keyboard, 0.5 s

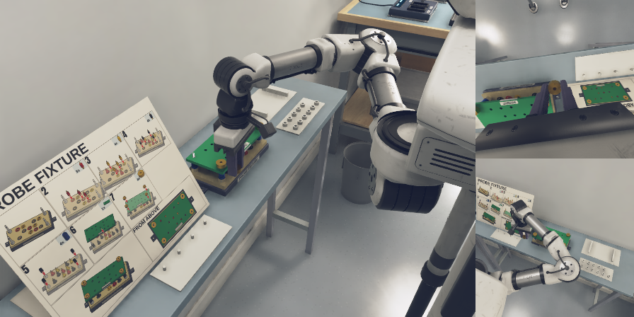R -12 588 725, 0 100 0, -42 0 -91, 23. Base. Camera 710, -1 61 79, 100 1 0

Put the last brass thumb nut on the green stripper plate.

> a26 r5 w88 e5 x23
